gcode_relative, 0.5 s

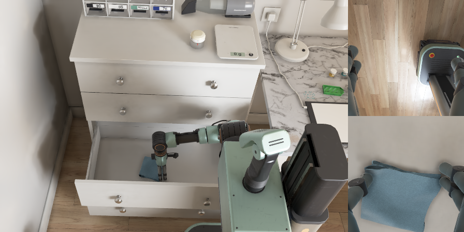R 328 -432 363, -7 1 -100, -9 100 2, 95, tips 0 -57 145, 12 54 146, -12 57 147. L 410 362 853, 0 0 -100, 0 -100 0, 126, tips 0 75 145, 12 -74 147, -12 -74 147. Camera 332 583 2006, -3 -64 -77, -100 -1 4

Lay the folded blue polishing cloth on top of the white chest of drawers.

T1 G91 G1 X11.2 Y4.9 Z23.9 A-0.5 B-2.0 C-8.3 S92.6
T1 M100 (thumb) 0.0 2.6 0.1
T1 M100 (middle) 0.0 -4.3 0.1
T2 G91 G1 X0.2 Y-0.3 Z0.1
